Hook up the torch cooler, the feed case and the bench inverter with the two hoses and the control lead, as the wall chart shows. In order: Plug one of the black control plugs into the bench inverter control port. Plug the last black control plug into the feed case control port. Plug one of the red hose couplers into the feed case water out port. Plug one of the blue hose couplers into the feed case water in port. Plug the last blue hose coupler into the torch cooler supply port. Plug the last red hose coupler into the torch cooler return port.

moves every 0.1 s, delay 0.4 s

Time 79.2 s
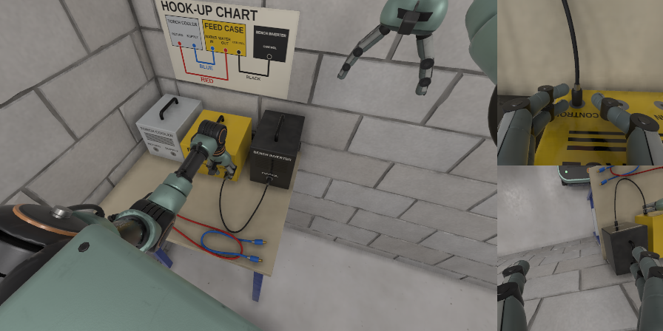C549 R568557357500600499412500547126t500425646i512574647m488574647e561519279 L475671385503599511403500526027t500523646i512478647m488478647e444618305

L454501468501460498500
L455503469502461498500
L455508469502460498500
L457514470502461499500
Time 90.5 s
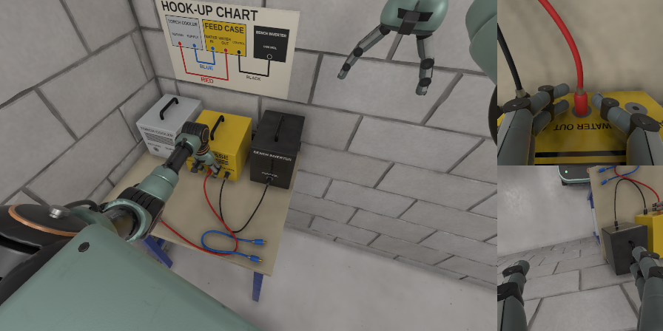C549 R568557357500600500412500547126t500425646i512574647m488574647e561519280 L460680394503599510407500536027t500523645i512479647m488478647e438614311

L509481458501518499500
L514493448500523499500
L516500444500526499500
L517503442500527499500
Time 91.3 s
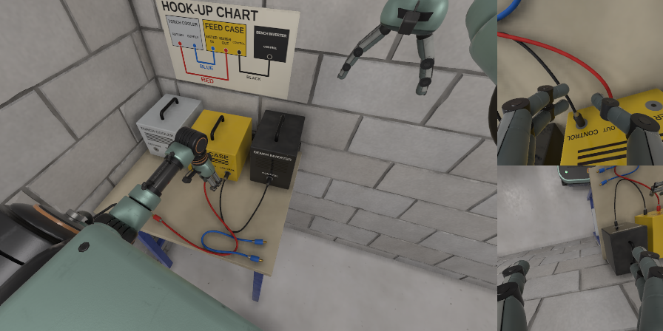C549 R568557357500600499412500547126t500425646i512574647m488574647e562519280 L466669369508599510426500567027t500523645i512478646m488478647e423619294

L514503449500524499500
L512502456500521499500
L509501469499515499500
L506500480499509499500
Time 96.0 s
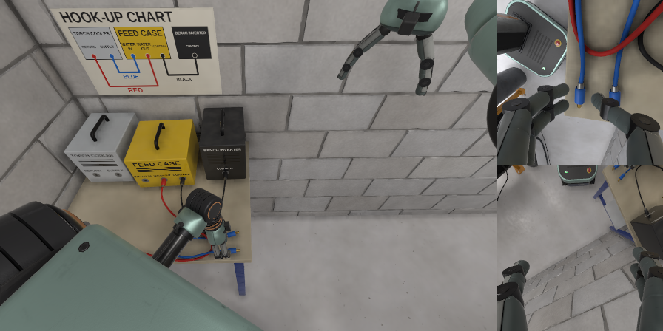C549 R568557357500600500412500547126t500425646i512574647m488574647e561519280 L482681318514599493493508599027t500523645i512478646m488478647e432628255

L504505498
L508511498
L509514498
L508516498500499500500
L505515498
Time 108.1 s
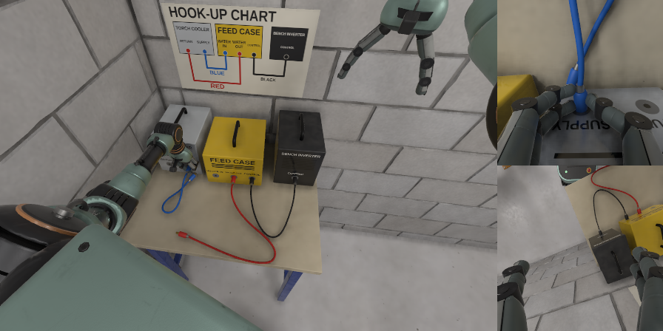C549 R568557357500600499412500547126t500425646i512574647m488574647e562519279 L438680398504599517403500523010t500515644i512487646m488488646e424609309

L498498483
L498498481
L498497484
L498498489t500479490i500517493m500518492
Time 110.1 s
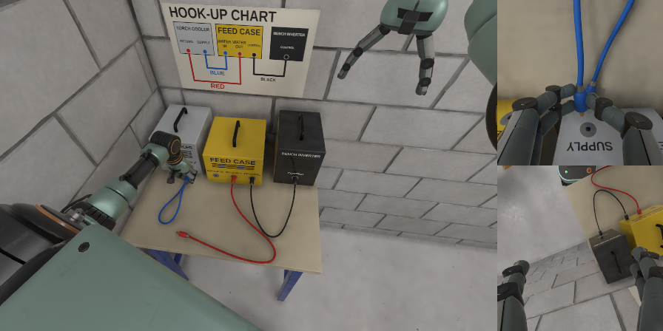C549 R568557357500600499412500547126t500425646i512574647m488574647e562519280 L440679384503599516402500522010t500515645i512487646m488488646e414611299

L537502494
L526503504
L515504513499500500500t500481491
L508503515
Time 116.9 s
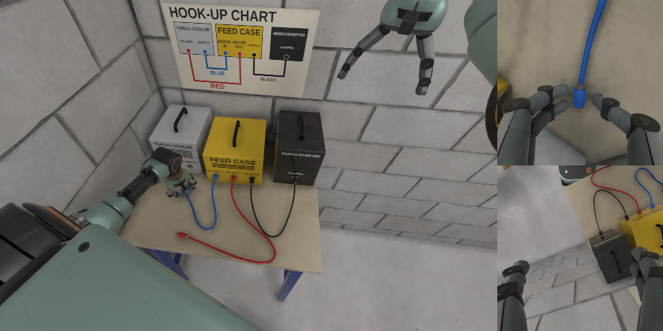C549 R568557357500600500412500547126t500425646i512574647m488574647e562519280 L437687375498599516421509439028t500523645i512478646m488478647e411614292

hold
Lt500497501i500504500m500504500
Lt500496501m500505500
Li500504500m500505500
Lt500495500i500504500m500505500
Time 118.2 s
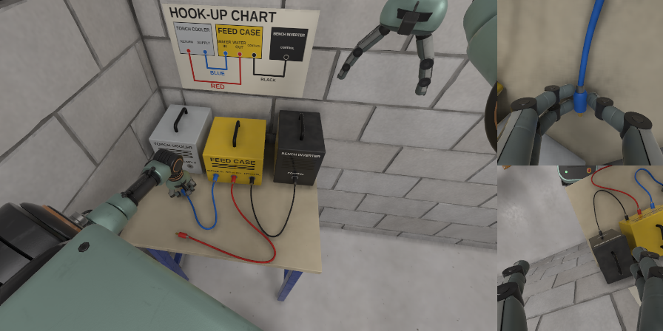C549 R568557357500600500412500547126t500425646i512574647m488574647e562519280 L436690376497599516421508439014t500517646i512486647m488485647e414615293

Lt500472485i500521490
hold
Li500521489m500524488
hold
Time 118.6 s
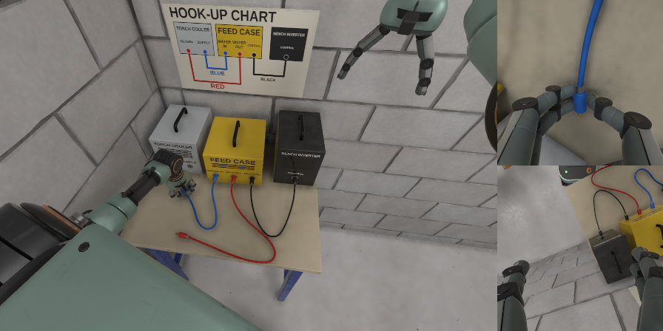C549 R568557357500600500412500547126t500425646i512574647m488574647e562519280 L437690376498599516421508439010t500514645i512487646m488487647e414615292

hold
L499491499
L498481499
L498477499500501500500t500478489i500517492m500520491
L499480498500502500500t500481491i500515494m500517493
L499486499
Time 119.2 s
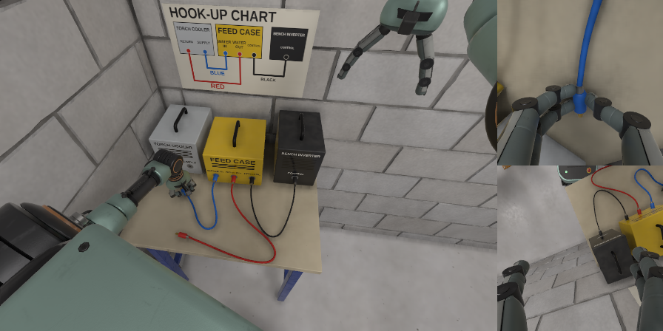C549 R568557357500600500412500547126t500425646i512574647m488574647e562519280 L437690376498599516421508439009t500514645i512487646m488487647e413615292

L500495499500501500500
hold
hold
L499490500500503500500
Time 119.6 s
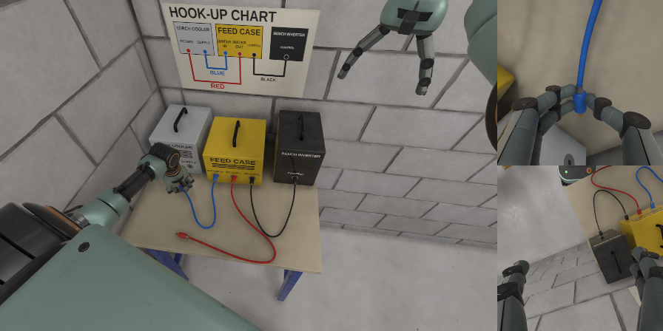C549 R568557357500600499412500547126t500425646i512574647m488574647e562519280 L436682376498599517420508440010t500514645i512487646m488487647e409612292

L498482502500508500500
L498483505499517501500
L499489508498524502500
L500493511498529503500
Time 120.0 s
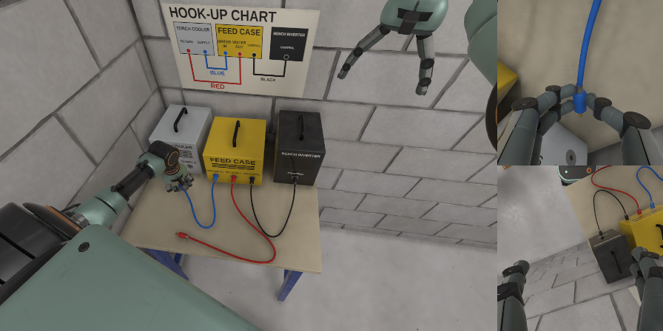C549 R568557357500600500412500547126t500425646i512574647m488574647e562519280 L436681376498599516420508441010t500514645i512487646m488487647e408611293

L501497511499530503500
L501500511500530503500
L500503511500529503500
L501505514500523502500
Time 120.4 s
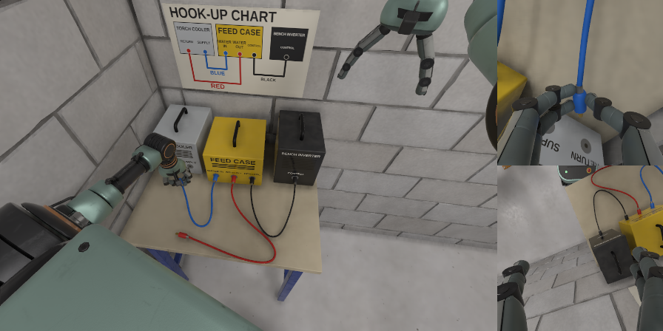C549 R568557357500600500412500547126t500425646i512574647m488574647e562519280 L435676379501599515408506462010t500514645i512487646m488487647e406608296

L503506518500517502500
L505506517500510501500
L505504512501504501500t500480491i500517492m500519492
L502501505501501501500t500481491m500518492
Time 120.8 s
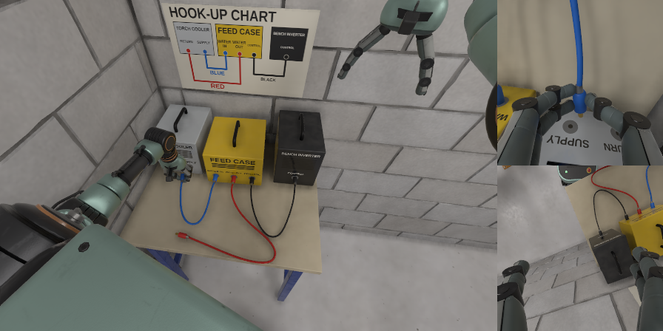C549 R568557357500600499412500547126t500425646i512574647m488574647e562519280 L435676384502599513400502501010t500514645i512487646m488487647e411609300

L500499500i500516492
hold
hold
hold
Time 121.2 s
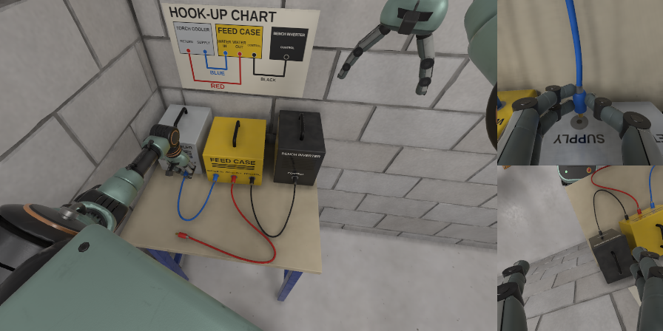C549 R568557357500600500412500547126t500425646i512574647m488574647e562519280 L437679392503599512403500523010t500514645i512487646m488487647e420610306

hold
hold
hold
hold
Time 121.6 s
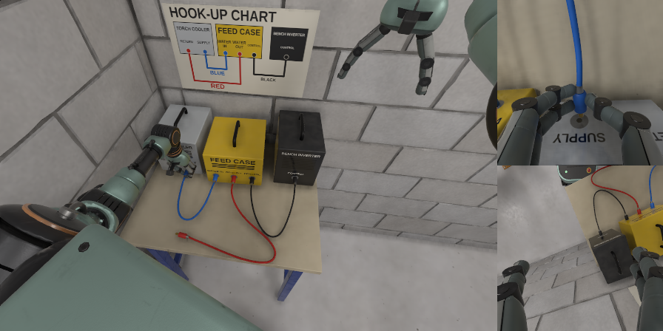C549 R568556357500600500412500547126t500425646i512574647m488574647e562519280 L437679392503599513403500523010t500514645i512487646m488487647e420610307

L501498499
L501498502499501500500
L502498504498502500500
L503498505
L502498505
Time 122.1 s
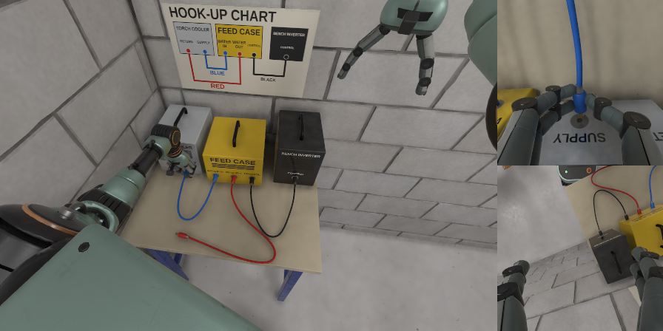C549 R568557357500600499412500547126t500425646i512574647m488574647e562519280 L437680392503599513403500523010t500514645i512487646m488487647e420610307

L501498505
L502498506
L502498508t500480491i500517493m500519492
L502498511t500477488i500519491m500521490
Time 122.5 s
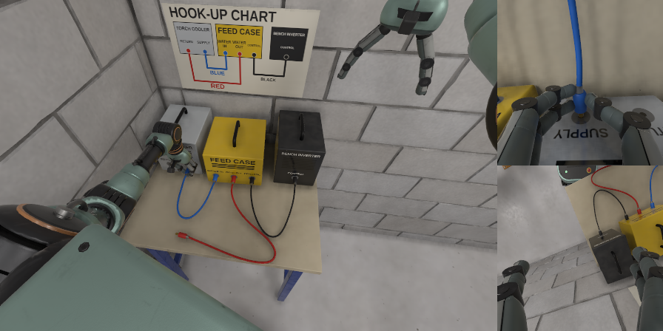C549 R568557357500600499412500547126t500425646i512574647m488574647e562519280 L437679395503599511403500524010t500514645i512487646m488487647e423609309

L502498513t500475487i500521490m500523489
L502497514t500474486i500522489m500524488
L502497512
Lt500473485i500521490
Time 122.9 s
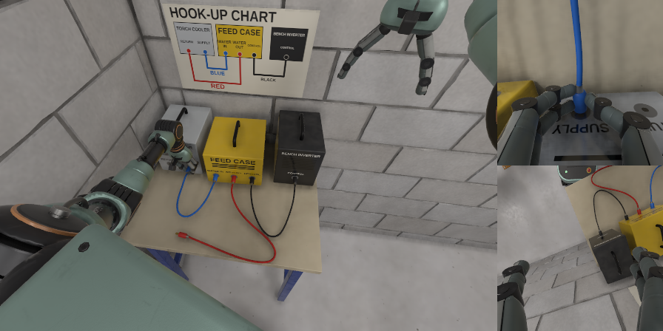C549 R568556357500600500412500547126t500425646i512574647m488574647e562519280 L438680397503599510403501524010t500514645i512487646m488487647e426608313

L501497505
L500497501
L500497497
L500497495
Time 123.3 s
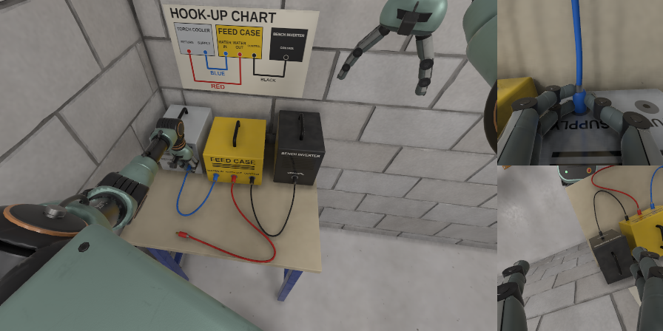C549 R568557357500600500412500547126t500425646i512574647m488574647e562520282 L438680400503600509403501524009t500513645i512487646m488487647e430607318

L500497495
Lt500475486i500519491m500522490
Lt500474486i500520491
Lt500473485i500521490m500523489
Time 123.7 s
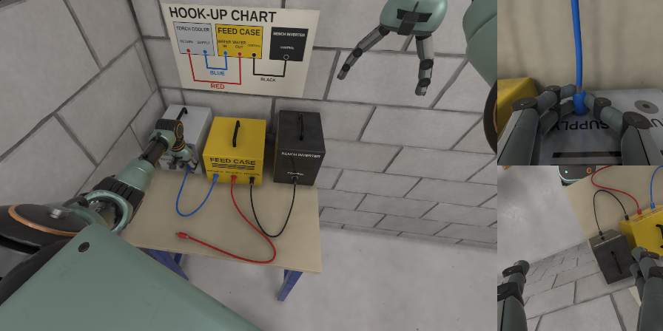C549 R568557357500600499412500547126t500425646i512574647m488574647e562520280 L438680398503599511403500524009t500513645i512487646m488487647e427608313

Li500520490
Lt500481490i500514493m500516492
Lt500497497i500501498m500502497
Lt500508501i500492501m500492500
Lt500510501i500490501m500491500
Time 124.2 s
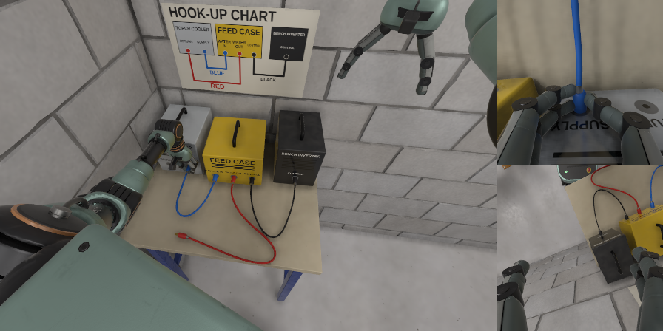C549 R568557357500600499412500547126t500425646i512574647m488574647e562519279 L438680397503599511403500524009t500513645i512487646m488487647e426608312

Lt500510501i500491501m500490501
Lt500505500i500496500m500496500
Lt500501500i500499500m500499500
Lt500499500
hold
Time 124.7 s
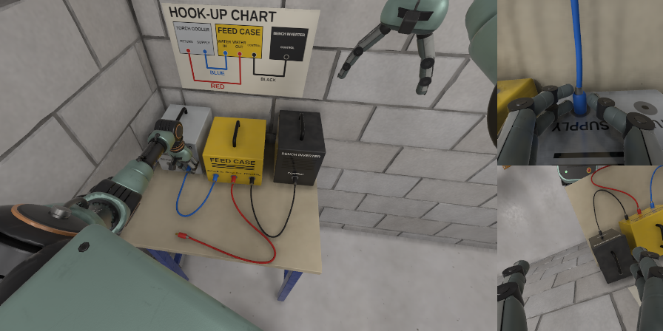C549 R568556357500600500412500547126t500425646i512574647m488574647e562519280 L438679397503599511403500524020t500519645i512482646m488482646e426608312

L501497498
L500490495
L499483491500498500500
L500478481500491500500
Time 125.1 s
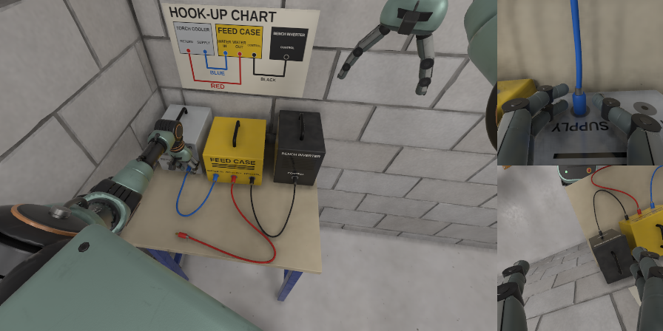C549 R568557357500600499412500547126t500425646i512574647m488574647e562519280 L438679397503599511403500524029t500524645i512478646m488477646e426608312

L503479469501484499500
L505491455501476499500
L507504446500468498500
L508511443500463497500
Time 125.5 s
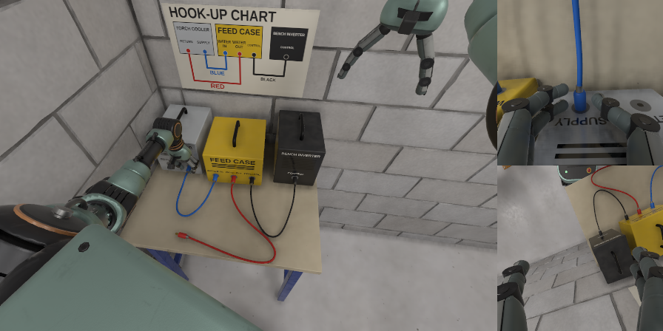C549 R568557357500600499412500547126t500425646i512574647m488574647e561519280 L438676396503599511403500523028t500523645i512478646m488478646e423608311

L509512441501461497500
L510508441501460498500
L510504442501460498500
L510501442502461498500
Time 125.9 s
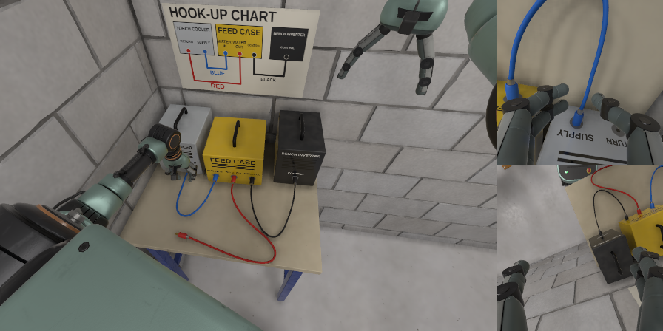C549 R568557357500600499412500547126t500425646i512574647m488574647e562519280 L440672378500599513401502488028t500523645i512478646m488478646e409609297

L509499441502462499500
L507501449501467499500
L505506458501472499500
L504511474501482500500
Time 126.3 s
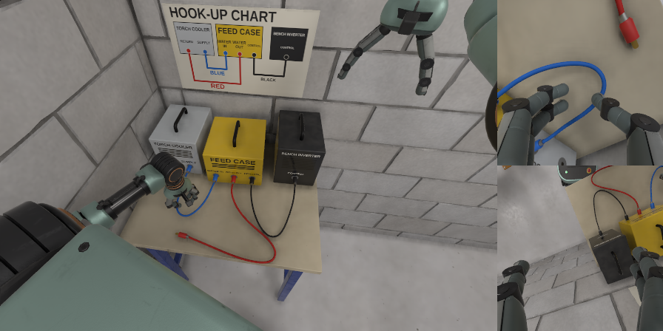C549 R568557357500600499412500547126t500425646i512574647m488574647e562519280 L443676357496599514420505440028t500523645i512478646m488478646e400609281

L503512488500492500500
L501508496
L500502499
L500499499500500500500
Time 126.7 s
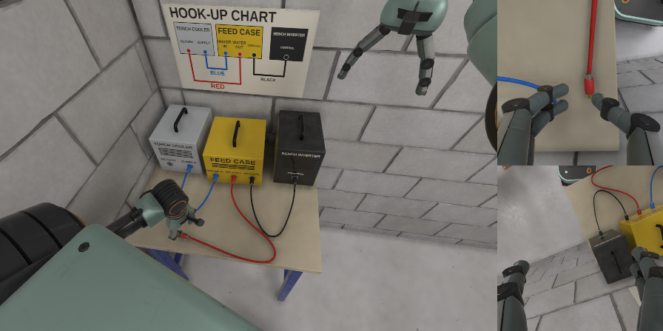C549 R568557357500600499412500547126t500425646i512574647m488574647e562519280 L447677333490599513462509408028t500523645i512478646m488478646e399611266

hold
L500500499
L497505501500499500500
L494510504
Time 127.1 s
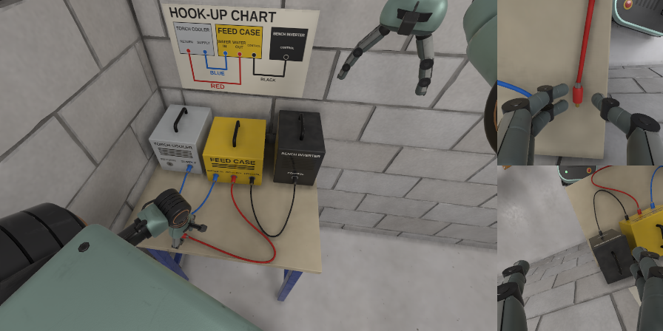C549 R568557357500600499412500547126t500425646i512574647m488574647e562520280 L447681328489599512473509404028t500523645i512478646m488478646e402614261

L493514505500499501500
L494516504500499501500
L497514502
L498511500
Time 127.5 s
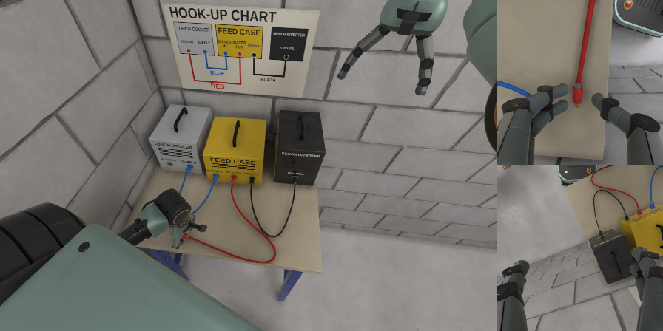C549 R568557357500600500412500547126t500425646i512574647m488574647e562520280 L447682329489599512473509404028t500523645i512478646m488478646e402614261

L499506499
hold
hold
hold
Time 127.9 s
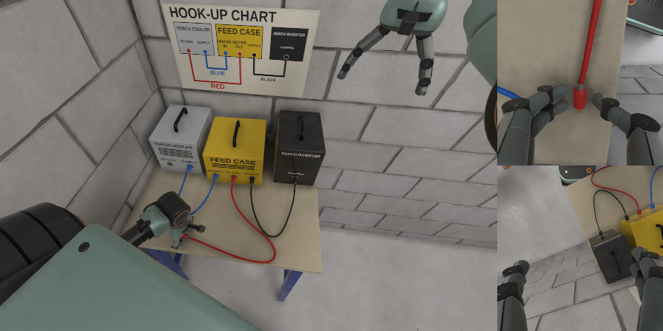C549 R568557357500600499412500547126t500425646i512574647m488574647e562520280 L444688331488599512475508404028t500523645i512478646m488478646e404616261

Lt500498501i500504500m500504500
Lt500497501i500505500m500505500
Lt500496501m500505500
Lt500495500i500505500m500505500
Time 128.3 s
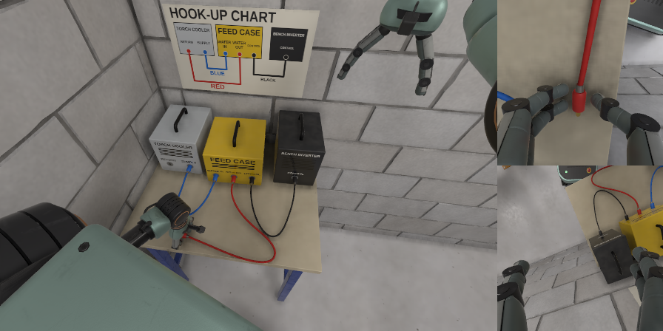C549 R568557357500600500412500547126t500425646i512574647m488574647e562520281 L444690331488599511475508404027t500522645i512478646m488478646e405616262

Lt500495500i500505500m500505500
Lt500495500i500505500m500505500
Lt500495500i500505500m500505500
Lt500501500i500502500m500500499
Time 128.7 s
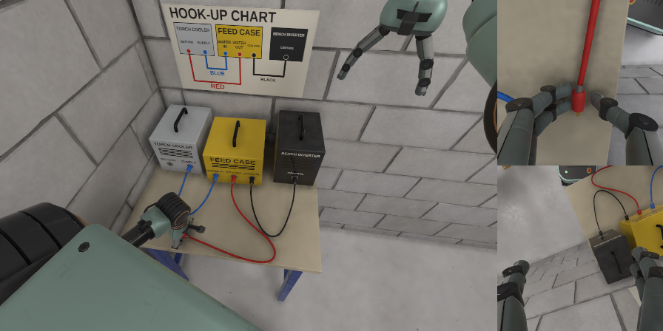C549 R568557357500600500412500547126t500425646i512574647m488574647e562520281 L444690331488599511475508403023t500521645i512481646m488481647e405616262

Lt500490496i500508497m500508497
Lt500479490i500515493m500516493
Lt500471485i500521489m500522490
Lt500473486
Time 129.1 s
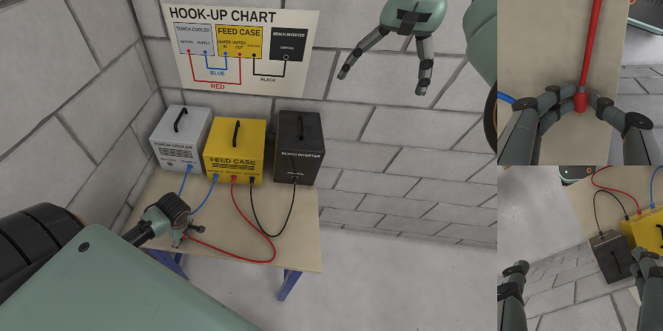C549 R568557357500600500412500547126t500425646i512574647m488574647e562520281 L444690331488599511475508404014t500517646i512486647m488486647e405616262

Li500521490
hold
hold
hold
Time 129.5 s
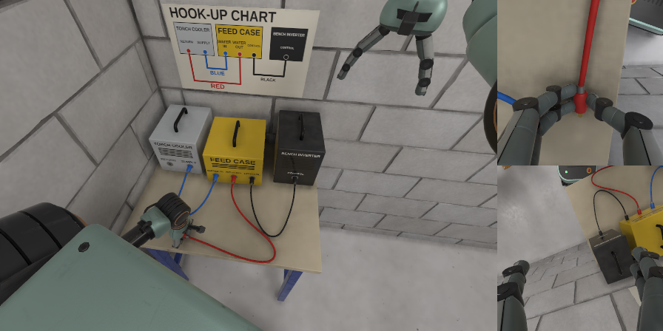C549 R568557357500600500412500547126t500425646i512574647m488574647e562520281 L444690331488599511475508404010t500514644i512488646m488487646e405616261

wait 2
L499491500
L498481501500501500500
L497478504499503500500t500479490i500517492m500518492
L495480505499505500500t500482492i500515494m500515494
L497487503499503500500
hold
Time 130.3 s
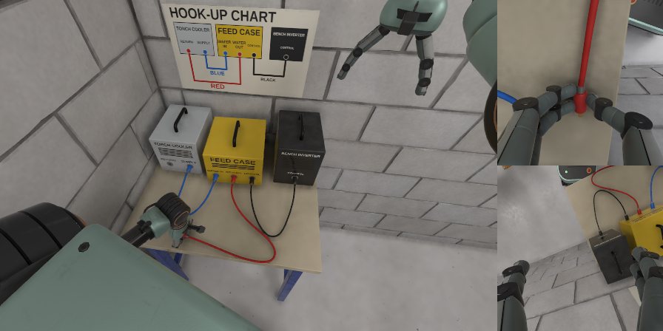C549 R568557357500600500412500547126t500425646i512574647m488574647e562520281 L443689331488599512475508404010t500514644i512488646m488487646e404615262

hold
hold
L496494506499504501500
L491490515498509501500
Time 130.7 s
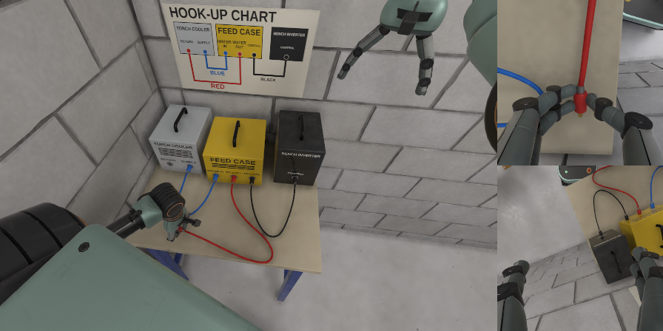C549 R568557357500600499412500547126t500425646i512574647m488574647e562519280 L442682333488599511470507405010t500515644i512488646m488487646e397610267

L486491527496516502500
L482494538495522504500
L480497545494526505500
L479498547494528505500t500481491i500516492m500516493
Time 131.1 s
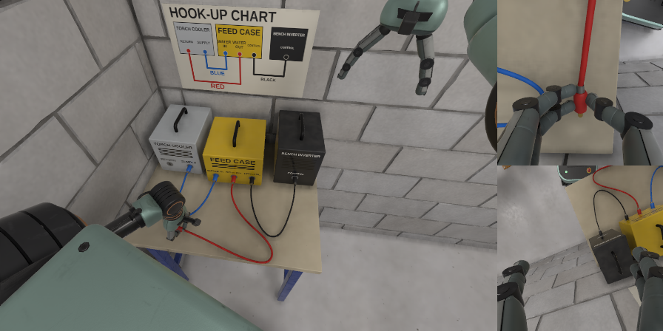C549 R568557357500600500412500547126t500425646i512574647m488574647e562519280 L441681334488599510468506405010t500515645i512488646m488487646e397609269

L480495546496530504500t500478489i500519491m500519492
L481492544497531503500t500475487i500521490m500521490
L481489542498532502500t500474486i500521489m500521490
L483488537499531502500
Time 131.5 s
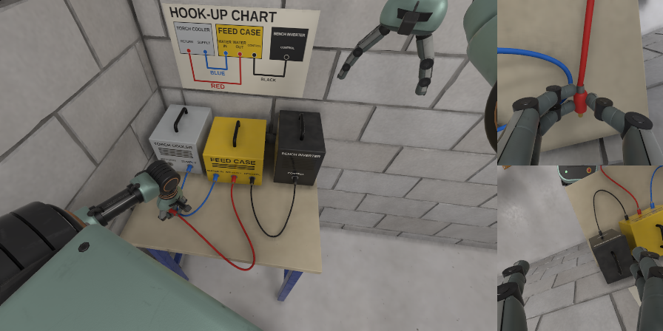C549 R568557357500600500412500547126t500425646i512574647m488574647e562519280 L434679350486599507441497420010t500515645i512488646m488487646e397607281

L482491531499531503500t500477488i500520491m500519491
L482497525499530504500t500481491i500516493m500516493
L481505522499530506500t500482491i500515493m500515493
L484511520500527506500t500481491i500516493m500516493
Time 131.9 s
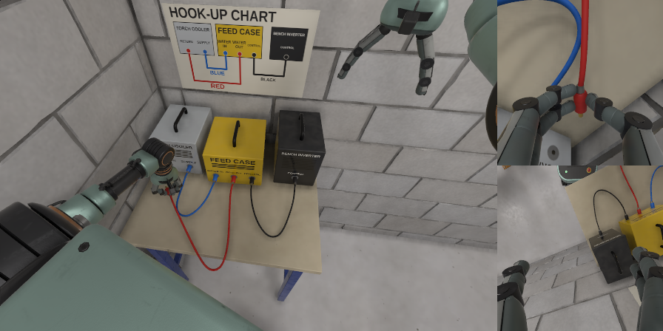C549 R568557357500600500412500547126t500425646i512574647m488574647e562519280 L425676370485599508411490455010t500514644i512488646m488488646e402606293

L492510522501518505500t500478489i500518491m500518492
L498507524501510503500t500476487i500521490m500520490
L502504520t500474486i500522489m500521490
L503502514501502501500
